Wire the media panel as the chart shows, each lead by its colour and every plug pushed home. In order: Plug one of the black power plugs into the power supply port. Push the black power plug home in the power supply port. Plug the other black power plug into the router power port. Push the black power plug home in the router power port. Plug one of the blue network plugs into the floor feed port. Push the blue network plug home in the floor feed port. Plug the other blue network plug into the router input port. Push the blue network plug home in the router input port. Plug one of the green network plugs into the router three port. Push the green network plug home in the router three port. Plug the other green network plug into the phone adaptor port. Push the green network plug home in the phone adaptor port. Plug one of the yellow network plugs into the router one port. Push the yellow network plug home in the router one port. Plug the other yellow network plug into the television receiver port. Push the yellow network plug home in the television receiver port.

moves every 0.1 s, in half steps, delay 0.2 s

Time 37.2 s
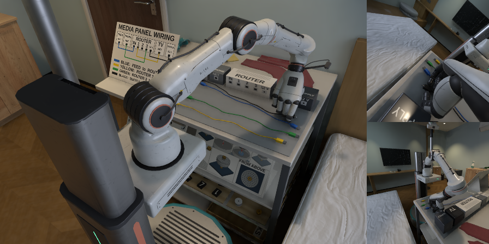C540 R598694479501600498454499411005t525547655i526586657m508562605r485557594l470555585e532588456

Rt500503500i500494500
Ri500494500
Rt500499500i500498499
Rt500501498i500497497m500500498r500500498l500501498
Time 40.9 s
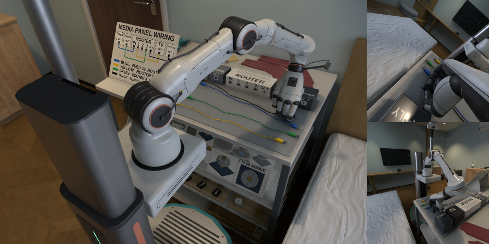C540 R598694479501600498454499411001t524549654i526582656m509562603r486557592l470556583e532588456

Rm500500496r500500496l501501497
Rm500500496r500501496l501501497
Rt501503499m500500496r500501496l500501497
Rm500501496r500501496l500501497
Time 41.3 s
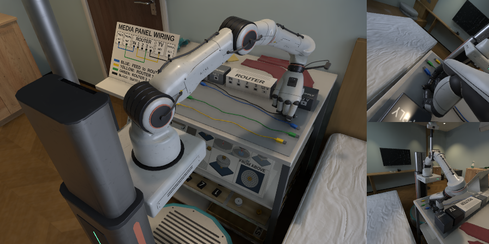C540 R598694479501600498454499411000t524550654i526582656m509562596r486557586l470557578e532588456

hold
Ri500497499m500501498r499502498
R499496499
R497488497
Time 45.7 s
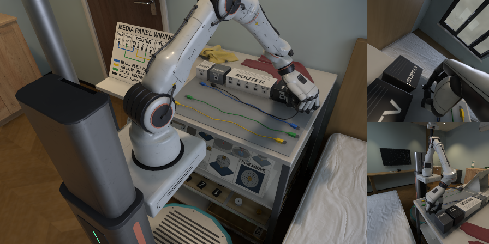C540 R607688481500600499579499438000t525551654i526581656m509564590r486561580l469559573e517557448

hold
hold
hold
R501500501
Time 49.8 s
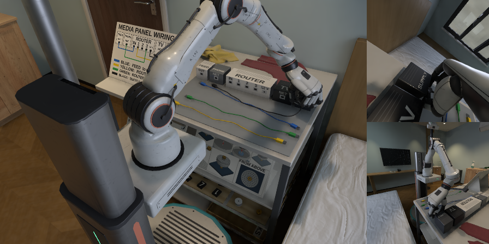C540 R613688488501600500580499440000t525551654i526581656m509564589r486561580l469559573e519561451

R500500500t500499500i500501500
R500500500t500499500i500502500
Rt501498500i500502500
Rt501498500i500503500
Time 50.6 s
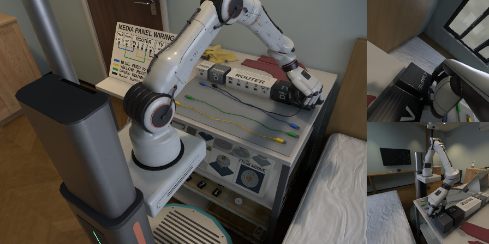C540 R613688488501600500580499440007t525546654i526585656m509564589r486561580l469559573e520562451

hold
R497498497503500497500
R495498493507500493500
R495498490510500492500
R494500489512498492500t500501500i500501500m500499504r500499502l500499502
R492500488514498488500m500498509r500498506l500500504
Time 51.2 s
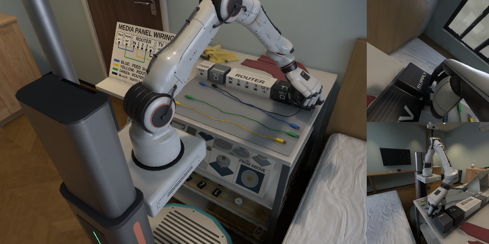C540 R613688487505600505580499441007t525546654i526585656m509564589r486561580l469559573e518559449

R489502488514500488500t499500500i499501500m500497511r500498505l500499505
R491502489515500489500m499500509r500498509l501499504
R492502488515498489500m499500506l502496505
R491500489512498489500m500500503r500499506l501497505
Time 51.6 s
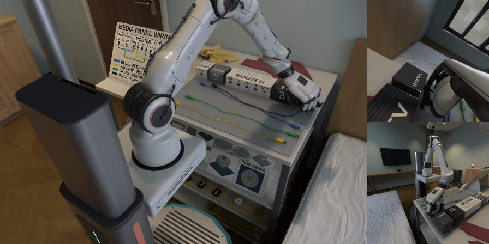C540 R612688485513598515581498441006t525546654i525587657m509561600r486558587l469558578e516555446

R491500492511500491500m500500503r500500503l501498504
R493498493508500494500r500500502
R495500493506500497500m500501502l500501502
hold
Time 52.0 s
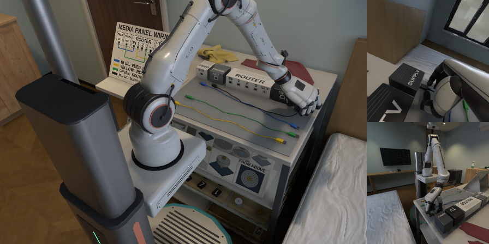C540 R611688484519595523581498442007t524546654i525587657m509561604r486557593l470555583e515552443

hold
hold
hold
R497498497t500505500i501495500
hold
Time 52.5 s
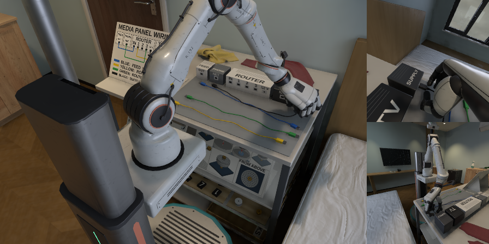C540 R611689484519595524581498442007t524546654i525587657m509562605r486557594l469556585e515552443

Ri501495500
Rt500503501i500497500
Rt500502500
Rt500499499i500498499
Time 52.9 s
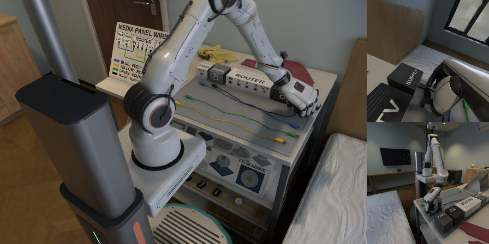C540 R610689484519595524581498442000t524551655i526581657m509562605r486557594l469556585e515551443

Rt501502497i501495497m500500497r500500498l501500498
Rt501507496i501492495m500499495r500500496l501501496
Rt501506498i501494497r500500496
R499498499t500504499i500497499m500500495r500500496l501501496
Rm500500495r500500496l501501497
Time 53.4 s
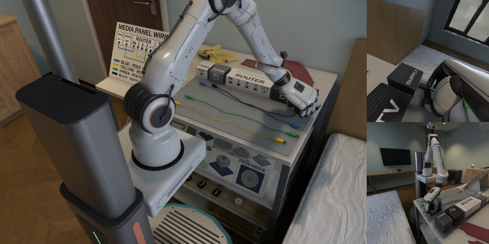C540 R610689484519595524581498442000t525552653i526578654m509561601r486557591l470556582e515551443

Rm500500496r500501496l501501497
Ri500497500m500500496r500501496l500501497
R500500500t500503499m500500496r500501496l500500497
R502500504i500498500m500501496r499501496l500501497
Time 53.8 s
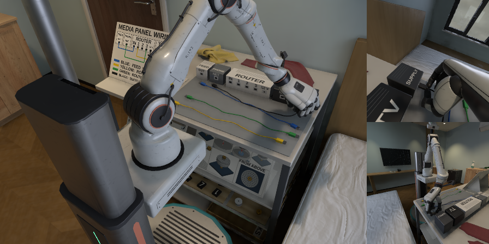C540 R610689483519595524581498442000t524552654i526578655m509561595r486558585l470558577e515551443

R503498506m500502498r499502498
R503498506t501502500m500501500
R505498507i500499500m500500502r500501502l500499502
R506498508m500500504r500500503
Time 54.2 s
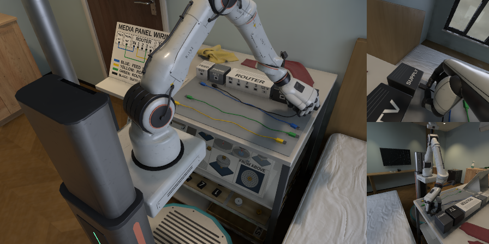C540 R611689484519595524581498441000t523552654i526578656m509563591r486559582l470559574e515552443

Rt501501500m500500504r500499503l501498503
Rm500500504r500499503l501499503
Rt502500500i500499500m499499504r500499503l501499503
Rm499500504r500499503l500499503
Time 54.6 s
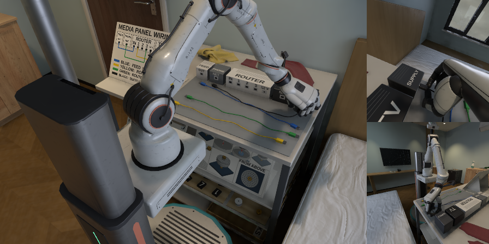C540 R611689484519595524581498441000t522552654i526579657m509562596r486558586l470557578e515552443

Rm500500504r500499503
R503498506r500500503l500500502
Rm500500503l501500502
R505498507
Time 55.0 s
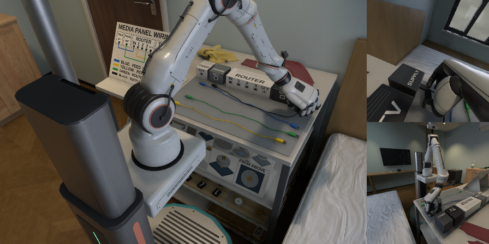C540 R611689484519595524581498442000t522551654i526579657m509562600r486557589l469556580e515552444

R506498508t504502500m499500500l501500500
Rt504503500i500498499m500500499r500500499l500500499
Rt505504499i500497498m500501497r500500498l500501498
Rm500501497r500500497l500501497
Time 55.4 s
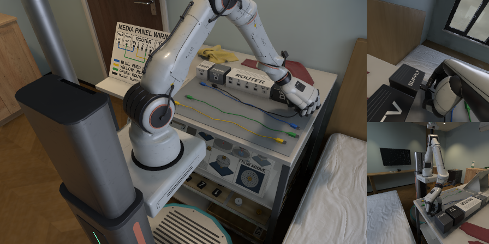C540 R612689485519595524581498442000t520550655i526579657m509562601r486558590l470556581e516553444

Ri501497498m500500496r500501496
Rt506506499i501496498m500500496r500501496l500501497
R503498503t506506498i501495498m500500496r500501496l501501497
R500496500t506507498m500500496r500501496l501501497
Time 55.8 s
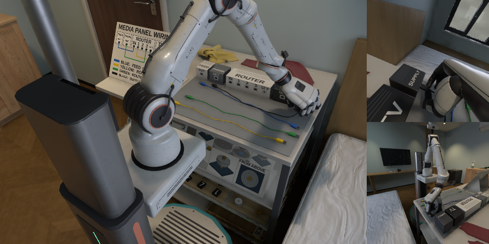C540 R612689485519595524581498442000t521550654i526579656m509562596r486559585l469557578e516553444

R497496497m500500496r499501496l500501497
R496496496t505506498m500501496l500501497
R496498496i500496498r499501498
R496498496t503505499i500497499m500501499
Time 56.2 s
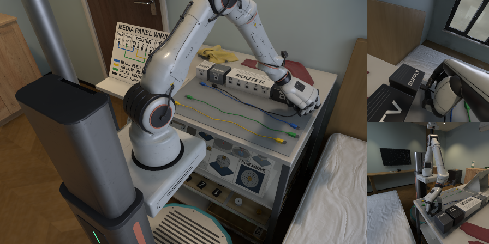C540 R611688484519595524581498442000t524551655i526578657m509563591r486560581l469559574e515552443

R496498496t502504499m500500502r500500501l501499501
Rt501503499i500498499m500499503r500500502l501499502
Rt500502499m500499505r500499504l501499503
Rt500501499i500499499m500499505r500499504l501499504
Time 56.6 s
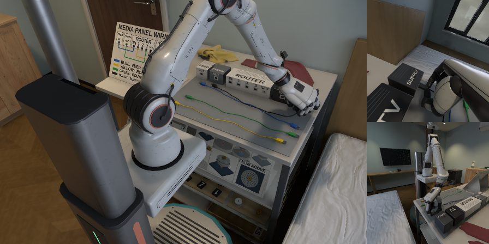C540 R611689484519595524581498442000t525552655i526578657m509563593r486560582l469558575e515552443

Rt500502499i500498499m500500505r500499504l501499504
Rt500505498i501495498
Rt501508497i502492496m500501499r500500499l500500499
Rt501509496i502491495m500500496r500501496l500501497
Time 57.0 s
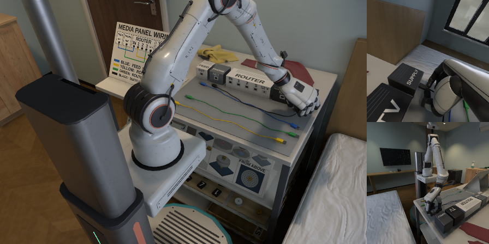C540 R611689484519595524581498442000t525553654i526578656m509562598r486558587l470557579e515552443

Rt501509496m500500496l501501497
Ri501491496m500500496r500501496l501501497
Rt501510495i502490495m500501496r500501497l500501497
Ri502490495r500501497
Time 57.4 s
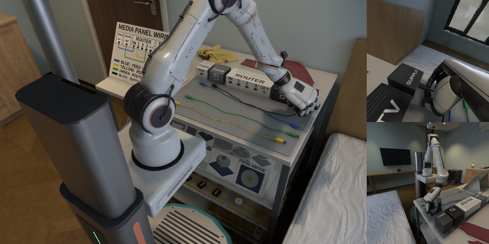C540 R611689484519595524581498442000t525554654i526577656m509562593r486559583l470558575e515552443

Rm500501497r499502498l500501498
Rt502512494i502488493
Rt501514493i502486492
Rt502517491i503484490
R501496501t502517492i503485491r500500499
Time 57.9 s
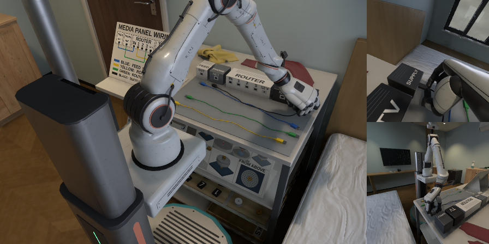C540 R611689484519595524581498442000t525554654i526576656m509564589r485561580l469559572e515552443

R503496503t502513494i503488493
R504496504t502515493i502485492
R505496510t502517491i501483490
R506496514t502519490i499482489
R507496517i499482489
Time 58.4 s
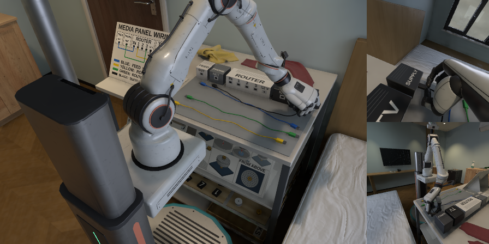C540 R611689483519595524580499441000t525555654i531576656m509564589r485561579l469559572e515552443

R505498512
R506498514
hold
hold
R503498511
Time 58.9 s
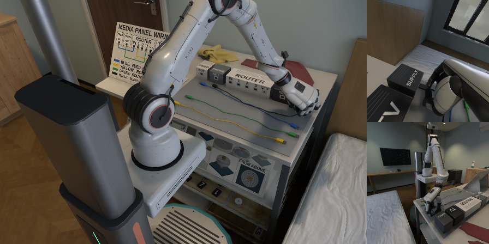C540 R611689484520595524581498441000t522555653i526576656m509564589r485561579l469559572e515552443

R500496508
R497496506
R496496504
R494496500
R494498497
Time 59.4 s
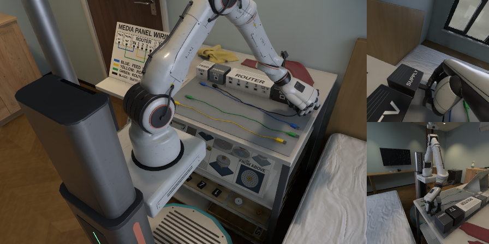C540 R611688484520595524581498441000t523555653i526576656m509564589r485561579l469559572e515552443

hold
hold
hold
Rt503516491i503484490m500500501r500500501l500500501
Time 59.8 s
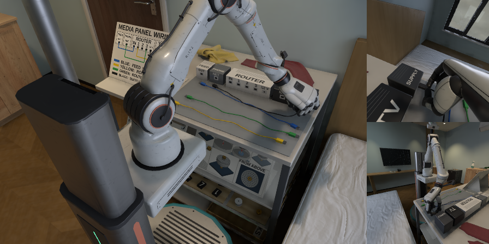C540 R610688484519595524581498441000t524555653i526576656m509564589r485561579l469559572e515551443

R499498501t502506496i501495495m500501505r500499502l501499502
Rt501494501i499507500m500499508r500497507l501497506
Rt500489502i498512501m499497512r500497512l501497510
Rt500489503i498512502m500497508r500498510
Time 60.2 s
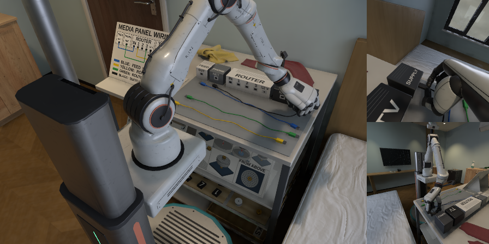C540 R610689484519595524581498441000t524554653i527579655m509564594r486559583l469558575e515551443

R500496497t500494501i498507501m500498506r500499506l501499505
R497490494i499501500m500501504r500500503l501500502
R495484493t500501499l501500502
R496480496
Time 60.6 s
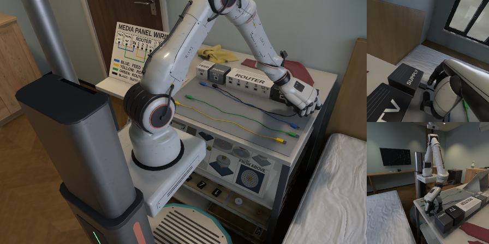C540 R610688484519595524581498442010t524544655i525590657m509561604r486557593l470555584e514551443

R497480497
R497480497
R497482497
R500488497
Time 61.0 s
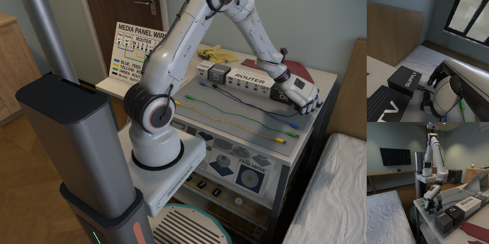C540 R610683483519595524581498442009t524545655i525590657m509562605r486557594l470556585e512548441

hold
R499498499
hold
R496496499
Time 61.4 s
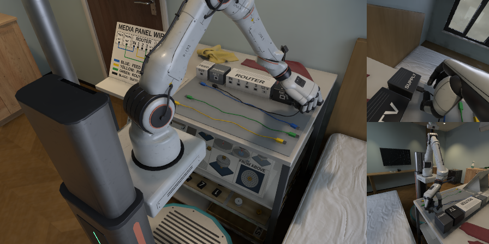C540 R610682483519595524581498442009t524545655i525590657m509562605r486557594l470556585e512548441

R488490505500498500500
R472480513497496500500
R454470524496494502500
R441466533496494504500
R431474538496492504500
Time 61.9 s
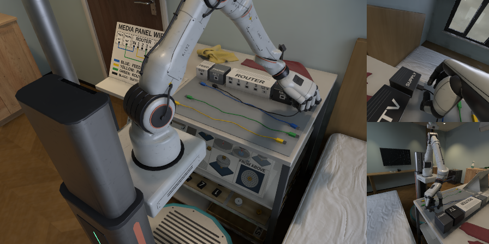C540 R606679485519596523582498443009t524545655i525590657m509562605r486557594l470556585e507545441

R423482544493488505500
R419494548493486505500
R415502553493484505500
R414506557493484505500
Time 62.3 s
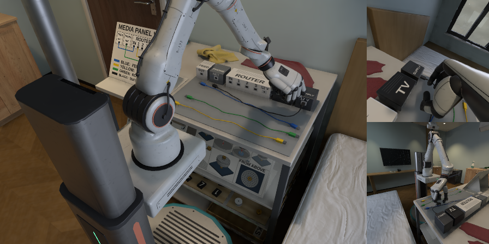C540 R588675495514597520587497451009t524545655i525590657m509562605r486557594l470556585e499541442

R414506563495482506500
R414506563495482506500
R415504561493482505500
R418506558493484505500
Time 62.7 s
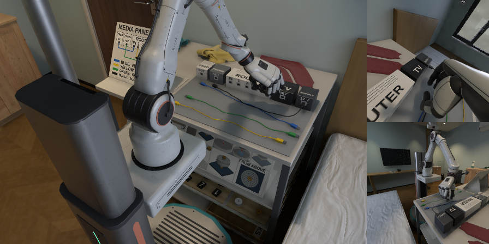C540 R569676508510598516592497462009t524545655i525590657m509562605r486557594l470556585e491540447

R422508554495484506500
R430510548495484506500
R439514544493482505500
R448530537496486504500
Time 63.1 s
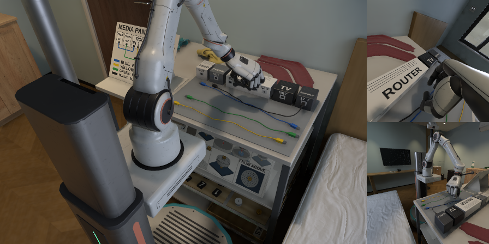C540 R554678519507599512596497471009t524545655i525590657m509562605r486557594l470556585e485541452

R456546528497490503500
R466548520499492501500
R475538513500494503500
R488520505
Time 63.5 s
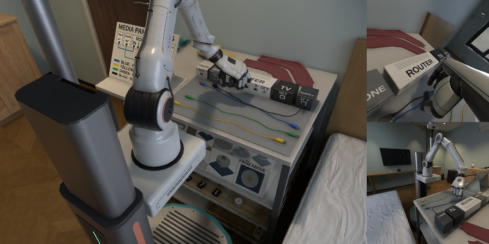C540 R543685527504600509598498481009t524545655i525590657m509562605r486557594l470556585e483546459

R496506499
hold
R500498497500500500500
hold
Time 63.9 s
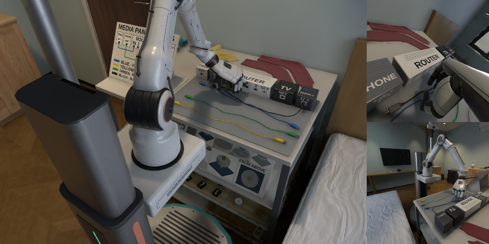C540 R540690528503600509598499482009t524545655i525590657m509562605r486557594l470556585e483547461

hold
hold
hold
R501498499
R503498497
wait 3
